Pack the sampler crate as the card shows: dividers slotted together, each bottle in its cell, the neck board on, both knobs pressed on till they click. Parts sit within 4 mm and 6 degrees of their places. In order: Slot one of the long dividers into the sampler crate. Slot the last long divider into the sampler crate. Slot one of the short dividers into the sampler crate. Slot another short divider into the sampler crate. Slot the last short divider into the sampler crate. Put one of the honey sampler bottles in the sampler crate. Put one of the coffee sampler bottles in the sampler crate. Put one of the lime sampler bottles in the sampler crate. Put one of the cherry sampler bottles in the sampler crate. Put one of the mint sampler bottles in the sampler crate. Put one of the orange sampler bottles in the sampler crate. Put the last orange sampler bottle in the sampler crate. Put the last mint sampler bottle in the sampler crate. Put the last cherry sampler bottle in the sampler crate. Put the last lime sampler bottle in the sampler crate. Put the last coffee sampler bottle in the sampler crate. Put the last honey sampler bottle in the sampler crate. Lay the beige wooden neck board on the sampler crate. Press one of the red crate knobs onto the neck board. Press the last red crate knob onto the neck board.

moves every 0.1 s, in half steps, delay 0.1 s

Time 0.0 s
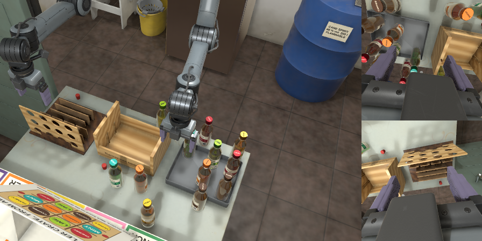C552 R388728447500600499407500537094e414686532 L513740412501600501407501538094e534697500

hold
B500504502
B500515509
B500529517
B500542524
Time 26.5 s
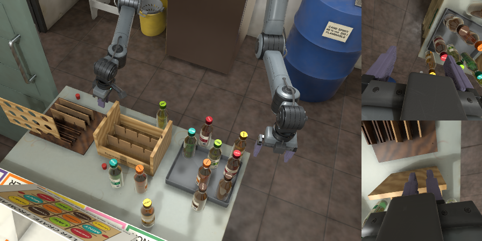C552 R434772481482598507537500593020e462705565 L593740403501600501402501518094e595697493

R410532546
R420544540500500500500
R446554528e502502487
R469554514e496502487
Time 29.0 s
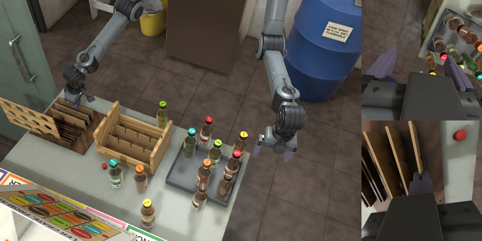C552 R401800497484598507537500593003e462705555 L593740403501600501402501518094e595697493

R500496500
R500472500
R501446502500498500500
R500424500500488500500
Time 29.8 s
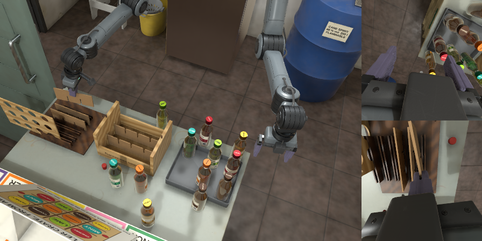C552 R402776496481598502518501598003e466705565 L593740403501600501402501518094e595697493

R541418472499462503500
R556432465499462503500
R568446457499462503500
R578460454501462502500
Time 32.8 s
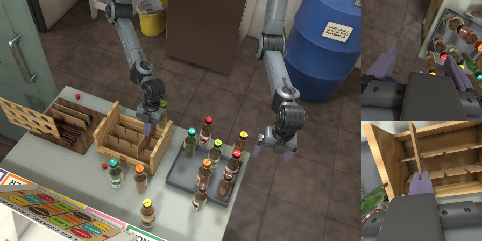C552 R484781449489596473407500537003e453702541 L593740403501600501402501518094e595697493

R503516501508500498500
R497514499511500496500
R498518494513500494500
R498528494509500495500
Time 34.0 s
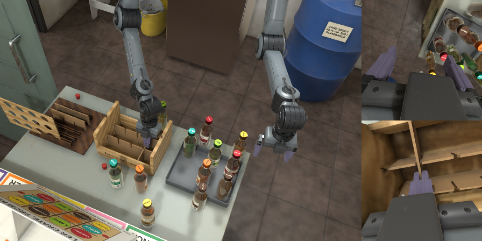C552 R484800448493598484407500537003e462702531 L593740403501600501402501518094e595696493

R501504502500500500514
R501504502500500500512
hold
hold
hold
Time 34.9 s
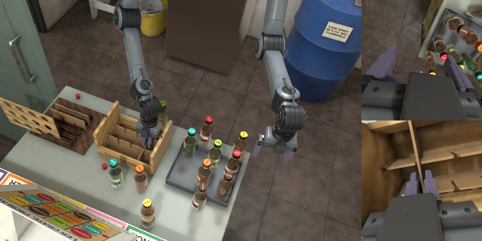C552 R484800449493598483407500537015e461702532 L593740403501600501402501518094e595697493

R490430503500518500500
R478426509500528500500
R462426519500534500500
R449436525503536501505
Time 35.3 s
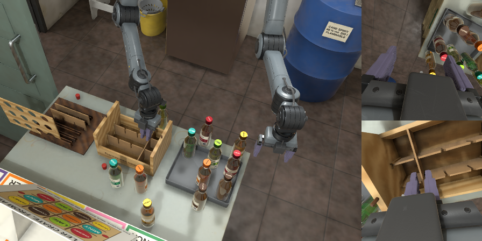C552 R481783450491598484414500551015e460704543 L593740403501600501402501518094e595696493

R443452527503536501500
R441464525500536500500
R438472528500536500500
R431478533501536502500
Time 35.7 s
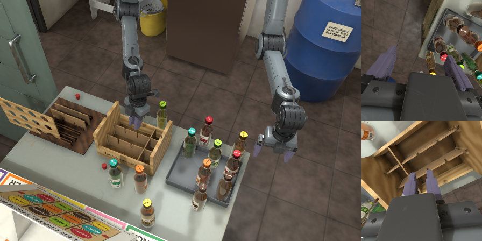C552 R470773455488598487429500570020e460705549 L593740403501600501402501518094e595696493

R424482537501536502500
R417484541500536500500
R412486541500536500500
R408490542501536502500
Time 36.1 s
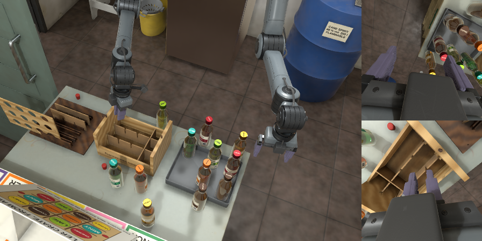C552 R453769463485598491451500587020e461705558 L593740403501600501402500518094e595696493

R407492543501536502500
R413496543500536500500
R420502540500536500500
R426508538501534502500
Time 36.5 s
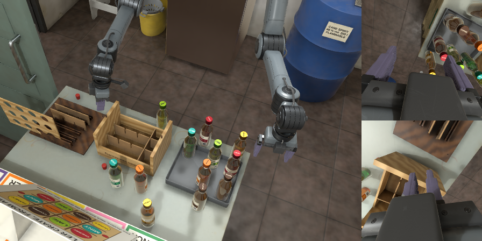C552 R433767472483598496477500597020e463705562 L593740403501600501402500518094e595696493

R431512533501534502500
R438518530500536500500
R441526527500536500500
R448540527501534502500e480498492
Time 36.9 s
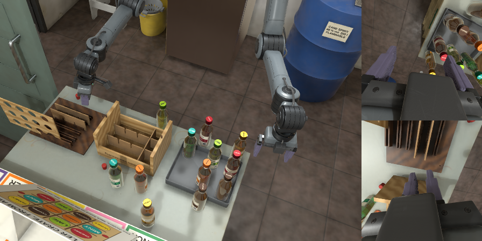C552 R418770480483598501504500600020e463705562 L593740403501600501402501518094e595697493

R453554523501534502500
R464560518500532500500
R484560509500526500500
R495544504501518502500
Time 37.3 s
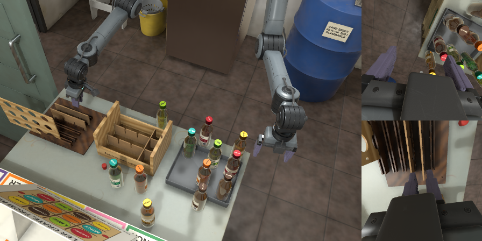C552 R407781485483598506529499596020e460705559 L593740403501600501402501518094e595697493

R498518501
R500502500
hold
hold
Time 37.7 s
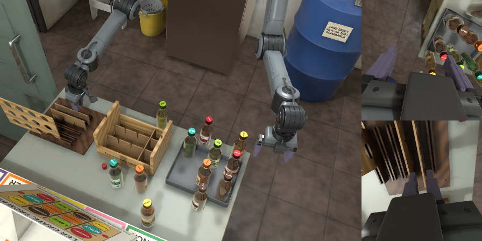C552 R407787486483598508537499593020e459705557 L593740403501600501402501518094e595697493

R481518506
R464534513499500498500
R459538515
R464540513498500501500
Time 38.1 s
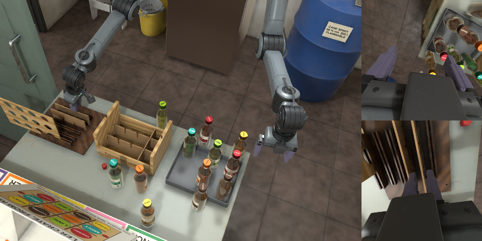C552 R402792488484598507537499593020e457704554 L593740403501600501402501518094e595697493

R478542509
R491540505
R498524501
hold
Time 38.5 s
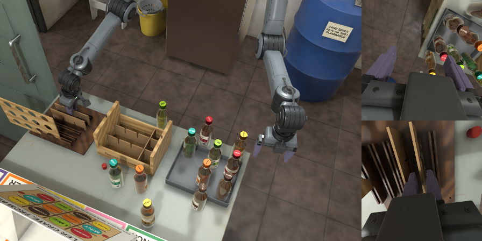C552 R398800489484598507537500593020e454704550 L593740403501600501402501518094e595697493

hold
R500498500500500500480
hold
hold
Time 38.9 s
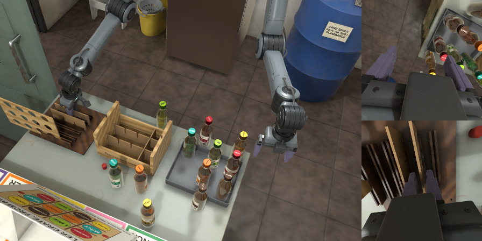C552 R398800489483598507537500593019e454704550 L593740403501600501402501518094e595697493

hold
hold
hold
R500496500
R500474500
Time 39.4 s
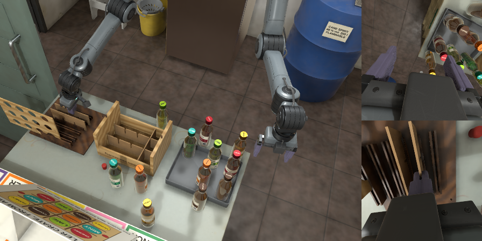C552 R398800489483598507537500593003e454704550 L593740403501600501402501518094e595697493

R500448500500498500500
R505430496500488500500
R512418492501476502500
R525412488499468503500
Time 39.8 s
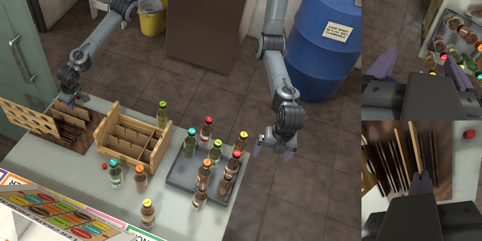C552 R398790489483598506533500594003e457704555 L593740403501600501402501518094e595697493

R540414481499466503500
R551426475501466502500
R555438470501464502500
R563446467500462500500
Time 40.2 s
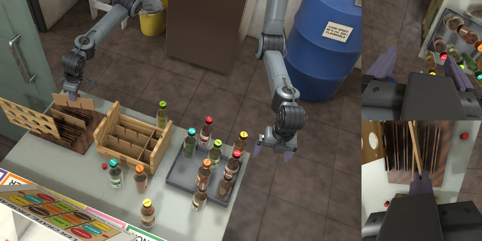C552 R406772485480598500509501600003e461705563 L593740403501600501402501518094e595697493

R569452465498464501500
R576458463499464503500
R583462463499464503500
R586464460499466503500
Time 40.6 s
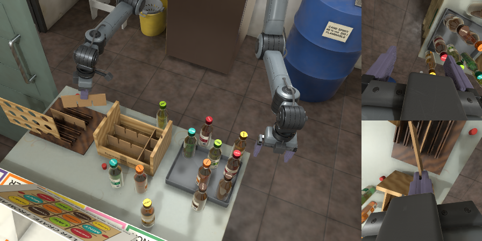C552 R421761478479598494481502598003e463705566 L593740403501600501402501518094e595697493

R589468457501466502500
R589472457500466500500
R589476457498466501500
R584486461499464503500
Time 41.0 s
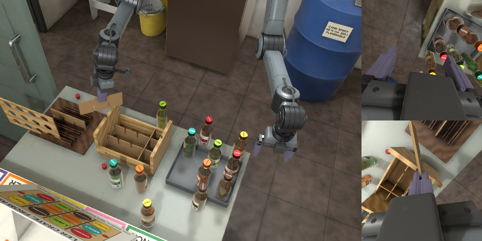C552 R441753469480597488455502590003e462705564 L593740403501600501402501518094e595697493

R576496463499464503500
R567508468498464501500
R560520470498464501500
R553534475499464503500
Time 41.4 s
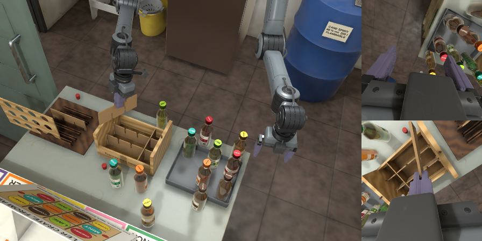C552 R458752460482597482433501574003e459705560 L593740403501600501402501518094e595697493

R549548476499464503500e472496471
R538564481498464501500e464492472
R527572487498466501500
R515570495500472500500
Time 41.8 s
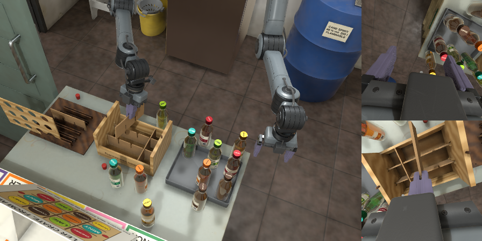C552 R469763455486596476415500552003e453703554 L593740403501600501402501518094e595697493

R506560498500478500500
R502536499498486501500
R500512500
hold
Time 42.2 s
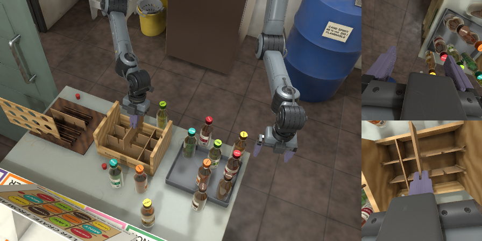C552 R471775454489596474407500537003e447701550 L593740403501600501402501518094e595697493

hold
hold
hold
R500514500
R501530502
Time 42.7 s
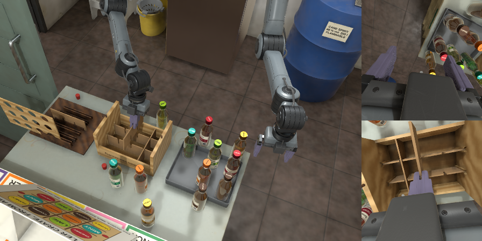C552 R471775454489596473407500537003e446701550 L593740403501600501402501518094e595697493

R499534503
R498530501502502499500
R501522502504502499500
R503514501507500496500
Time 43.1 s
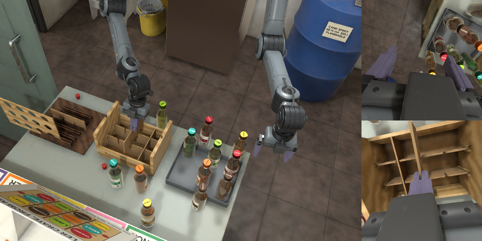C552 R470782455489596474407499537003e446701548 L593740403501600501402501518094e595697493

R497514499511500494500
R496518495515500493500
R499528496
R501536497504500499500
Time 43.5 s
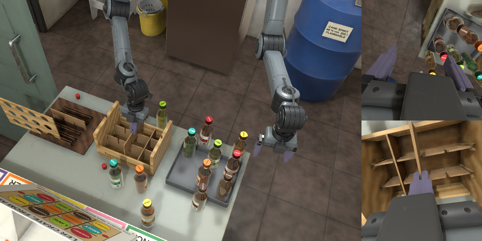C552 R470787454494598483407500538003e452703544 L593740403501600501402501518094e595697493

R500540500
R500542500
R500544500
R500542500
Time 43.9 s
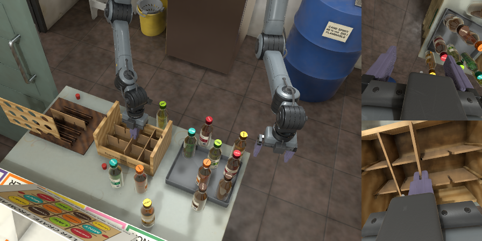C552 R470795454493598484407500538003e453702541 L593740403501600501402501518094e595697493

R500526500
hold
hold
R499504503500500500515
R499504503500500500512
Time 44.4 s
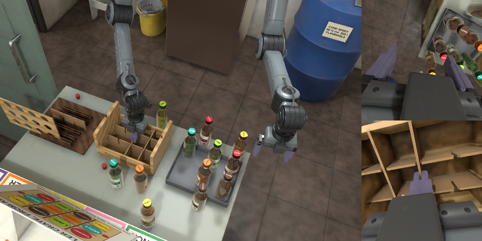C552 R470800454493598484407500538003e454702538 L593740403501600501402501518094e595697493

hold
hold
hold
hold
R499494498
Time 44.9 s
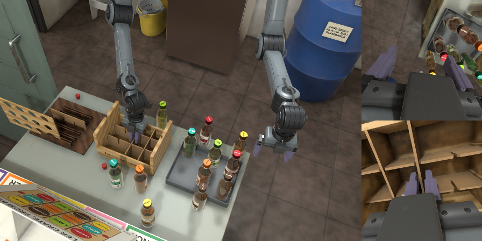C552 R470801454493598484407500538015e454702538 L593740403501600501402501518094e595697493

R500474500
R500452500500502500500
R498440501500512500500e493502523
R496432501500524500500
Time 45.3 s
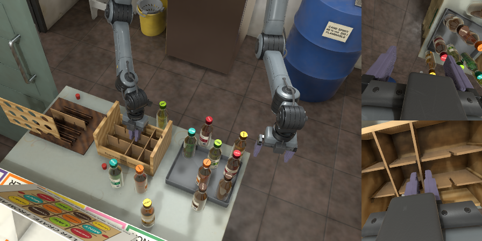C552 R470793454493598483408500539015e452702542 L593740403501600501402501518094e595697493

R487430504500530500500
R478434509500534500505
R466442513501536502500
R457450516503536501500
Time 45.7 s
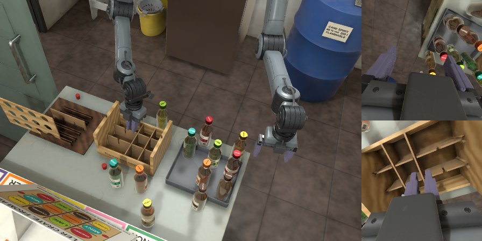C552 R467780455490598485418501557015e455704548 L593740403501600501402501518094e595697493

R445460520502536499500
R436470523500536500500
R426480526500536500500
R417488529500536500500
